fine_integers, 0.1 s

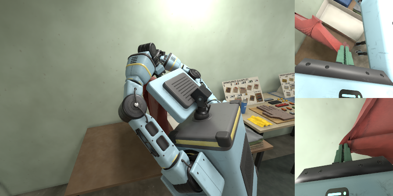R 673 -393 652, 76 -37 -54, -16 70 -70, 4. L 334 -65 658, -4 -48 -88, -90 39 -18, 3. Base. Camera -90 615 906, 57 -72 -40, -80 -59 -9
67346,-39341,65195,-5822,21814,-8083,383,33422,-6496,65751,14785,-23619,5781,327,0,0,0

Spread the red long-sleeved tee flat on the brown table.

68225,-38397,63475,-5817,21796,-8088,365,34248,-5559,63996,14799,-23627,5758,101,-8,-6,0
